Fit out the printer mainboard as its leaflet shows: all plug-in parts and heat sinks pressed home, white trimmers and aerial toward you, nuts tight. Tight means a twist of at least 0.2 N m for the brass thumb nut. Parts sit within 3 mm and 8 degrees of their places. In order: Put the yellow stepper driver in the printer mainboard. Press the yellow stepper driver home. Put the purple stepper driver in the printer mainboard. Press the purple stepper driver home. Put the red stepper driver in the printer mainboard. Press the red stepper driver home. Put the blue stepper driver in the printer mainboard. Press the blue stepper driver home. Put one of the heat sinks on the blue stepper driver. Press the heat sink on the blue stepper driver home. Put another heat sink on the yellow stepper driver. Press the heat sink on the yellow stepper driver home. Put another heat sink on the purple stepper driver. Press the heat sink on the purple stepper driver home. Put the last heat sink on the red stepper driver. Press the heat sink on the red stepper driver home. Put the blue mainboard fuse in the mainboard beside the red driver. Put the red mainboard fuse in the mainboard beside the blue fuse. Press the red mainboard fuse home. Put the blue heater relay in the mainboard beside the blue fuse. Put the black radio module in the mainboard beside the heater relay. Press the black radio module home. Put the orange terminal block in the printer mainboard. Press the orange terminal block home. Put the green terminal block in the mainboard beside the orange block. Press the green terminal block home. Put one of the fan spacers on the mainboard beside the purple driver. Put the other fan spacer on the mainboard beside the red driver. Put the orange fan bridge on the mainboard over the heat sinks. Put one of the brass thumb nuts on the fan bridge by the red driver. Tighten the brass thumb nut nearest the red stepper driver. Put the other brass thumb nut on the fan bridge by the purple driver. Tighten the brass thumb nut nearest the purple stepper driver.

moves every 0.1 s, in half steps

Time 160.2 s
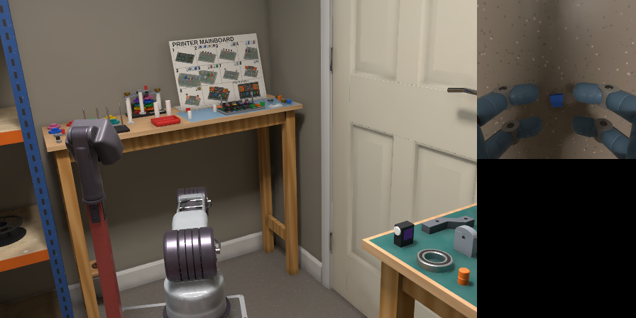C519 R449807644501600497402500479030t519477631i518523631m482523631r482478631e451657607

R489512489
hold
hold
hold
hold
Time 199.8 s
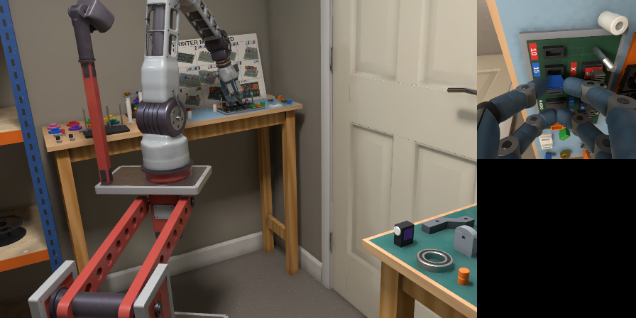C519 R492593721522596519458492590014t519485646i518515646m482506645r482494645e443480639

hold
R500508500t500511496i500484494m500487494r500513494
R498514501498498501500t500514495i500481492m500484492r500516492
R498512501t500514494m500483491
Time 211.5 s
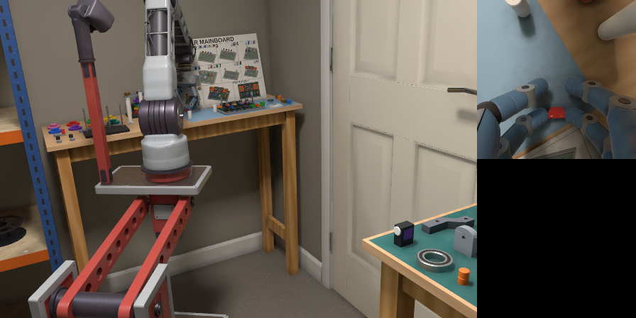C519 R440600729498599484401500512014t518485647i518515647m482516647r482483647e435486660

Rt500505500i500494500m500498500r500502500
Rt500505500i500494500m500500499r500500499
Rt500505500i500494500
Rt500505500i500494500
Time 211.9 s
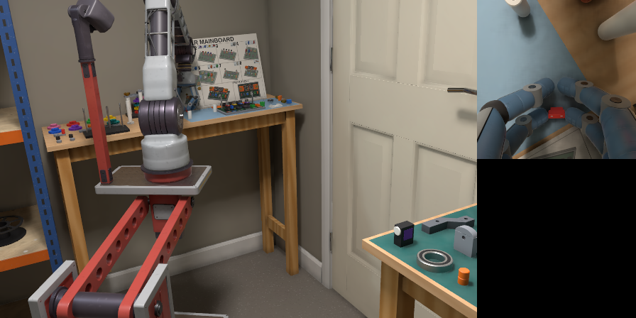C519 R440600729498599484401500512001t518492647i518508647m482517646r482483646e435486660

R502494499t500505500i500495500
R505480497t500502499i500496498m500495499r500504499
R523476491t500505497i500491495m500490497r500510497
R551484480t500501498i500496497m500495499r500505499
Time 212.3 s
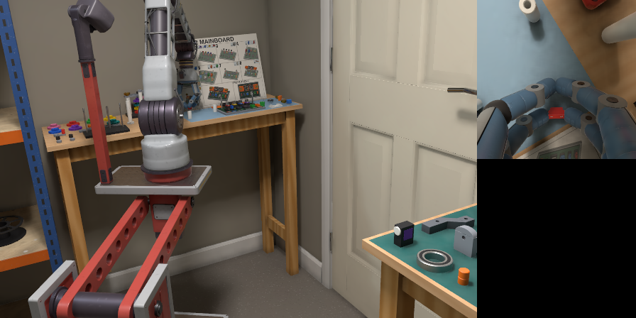C519 R444597728498599484401500512000t518493646i518506646m482515646r482484646e436485658

R561496477
R545508482
R524512490t500502499
hold
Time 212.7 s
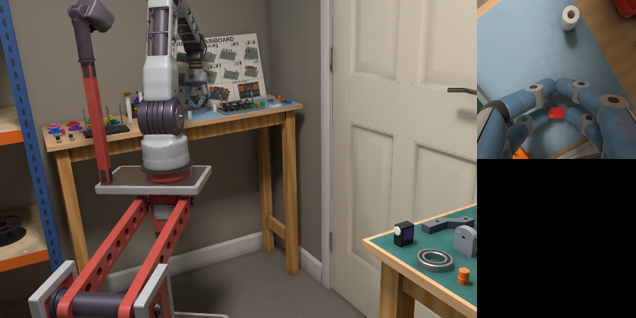C519 R452598724498599484401500512000t518493646i518506646m482516646r482484646e439485656

hold
hold
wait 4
R500508500
R500514500
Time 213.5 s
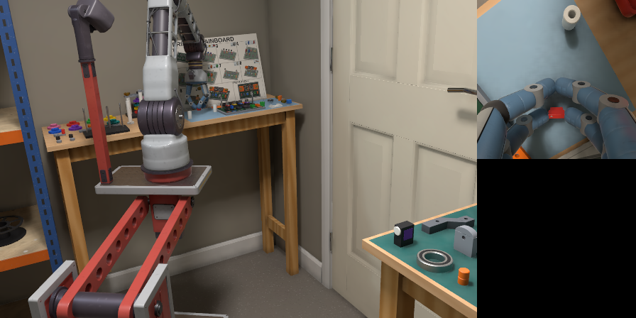C519 R452599724498599484401500512000t518493646i518506646m482516646r482484646e439485656

R500514500
R500510500
hold
hold
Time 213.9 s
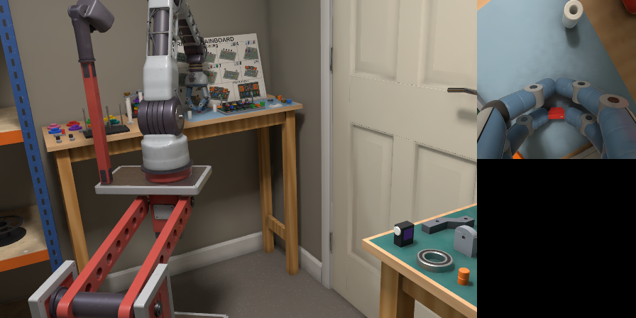C519 R452601724498599484401500512000t518493646i518506646m482516646r482484646e439485657

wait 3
Rt500501500i500498499m500496499r500504499
Rt500495500i500505500m500500499r500500499
Rt500489501i500512501m500504500r500496500
Rt500487500i500515500m500506500r500495500
Ri500511501r500495501
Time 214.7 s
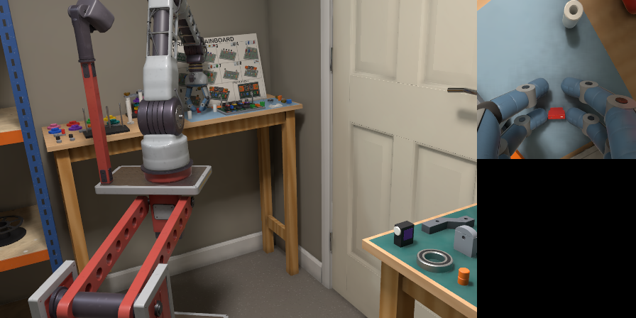C519 R452601724498599484401500512017t518483647i518515646m482519646r482481646e439485657

Rt500496500i500506500r500497500
Rr500499500
hold
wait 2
R500484500
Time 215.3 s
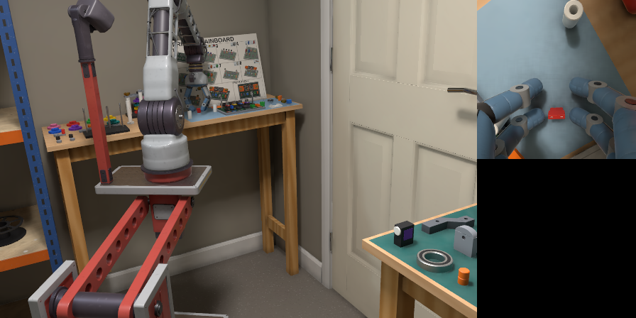C519 R452601724498599484401500512027t518479647i518521646m482522646r482478646e439485657

R500470500504500500500
R501470502517500504500
R503480505528500507500
R505486509533500508500
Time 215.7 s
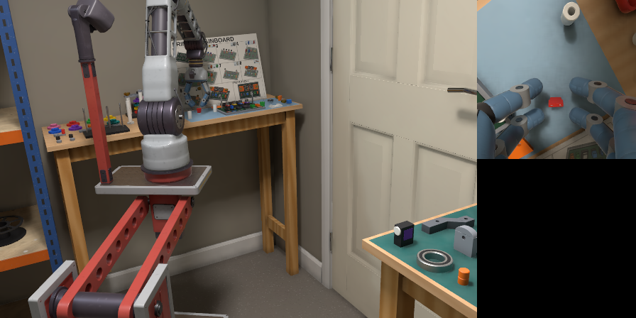C519 R452595725495600496401496512027t518479647i518521646m482522646r482478646e439482649

R505492511535500507500
R504496514536500501500
R504498514535502500500
R502500515534504498500
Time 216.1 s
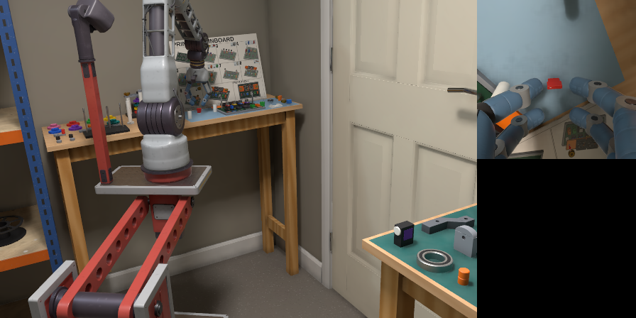C519 R453594729493597521401490510027t518479647i518521646m482522646r482478646e438480640

R504500514533506496500
R502500511525506494500
R501500506514504496500
R502500503506502499500
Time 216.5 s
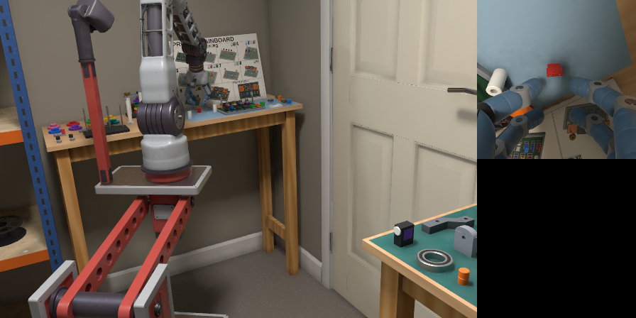C519 R454594732497592539401491512027t518479647i518521646m482522646r482478646e437478635

hold
hold
hold
R497514499
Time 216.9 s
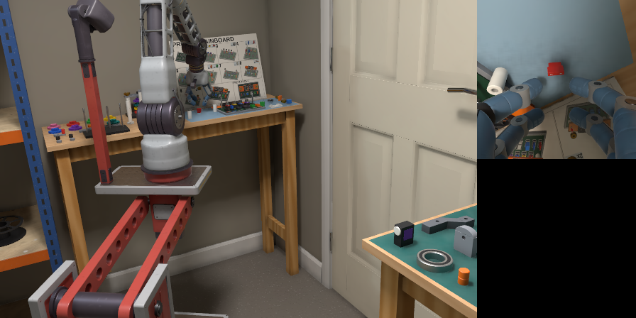C519 R454594732497592540401491513027t518479647i518521646m482522646r482478646e437478635

R497528499
R498528501
R500518500t500502500i500499500m500499500r500501500
R500510500t500505500i500495500m500495500r500505500
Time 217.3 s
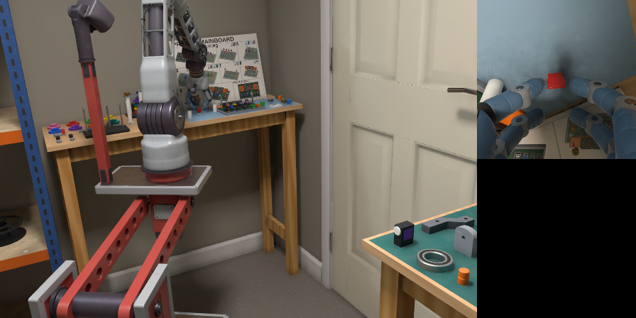C519 R454599732497592539401491513025t518480647i518521646m482521646r482479646e438479638

hold
Rt500505500i500495500m500495500r500505500
Rt500505500i500495500m500495500r500505500
Rt501500500i500499500m500495500r500505500
